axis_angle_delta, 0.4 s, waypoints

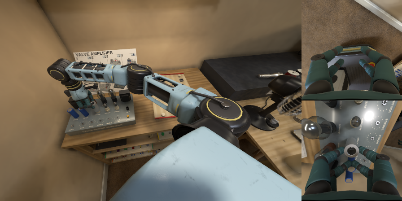R 589 -72 951, -1 0 -100, -90 43 1, 27, tips 18 -22 131, 19 21 131, -19 6 126, -19 -7 127. L 51 316 417, -10 0 -99, 98 -17 -10, 40, tips 19 28 131, 19 -28 131, -19 -28 131, -19 27 131. Base. Head -47 50. Camera 105 -55 1399, 44 -47 -77, -73 -68 0

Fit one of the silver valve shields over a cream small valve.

right position: 0.0 0.0 -1.3; rotation: 0.27 -0.96 0.06 0.1; gripper: 1.3; thumb: 0.0 1.3 -0.4; index: 0.0 -2.2 -0.8; middle: 0.0 -0.5 -0.3; ring: 0.0 0.4 -0.2
left rotation: 0.96 0.29 0.01 0.1; gripper: 4.0; thumb: 0.0 0.0 0.0; index: 0.0 0.0 0.0; middle: 0.0 -0.1 0.0; ring: 0.0 0.1 0.0
base: 0.0 0.0 0.0
